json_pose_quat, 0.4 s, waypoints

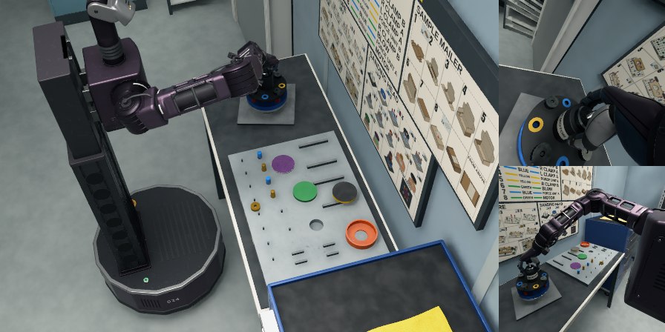R 515 80 150, 0 0 -100, 75 66 0, 44, tips 10 11 105, 21 67 105, 5 67 105, -9 36 47, -18 35 43. Base. Camera 129 -1400 1577, 12 61 -78, 96 -28 -7
{"arm": {"position": [0.515, 0.080, 0.150], "rotation": [0.000, -0.410, -0.912, -0.002], "gripper": 0.044, "thumb": [0.010, 0.011, 0.105], "index": [0.021, 0.067, 0.105], "middle": [0.005, 0.067, 0.105], "ring": [-0.009, 0.036, 0.047], "little": [-0.018, 0.035, 0.043]}, "base": [0.000, 0.000, 0.000]}

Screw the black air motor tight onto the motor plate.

{"arm": {"rotation": [0.001, -0.467, -0.884, -0.002], "gripper": 0.028, "thumb": [0.025, 0.051, 0.090], "index": [0.017, 0.045, 0.100], "middle": [0.005, 0.047, 0.099], "little": [-0.018, 0.034, 0.044]}}
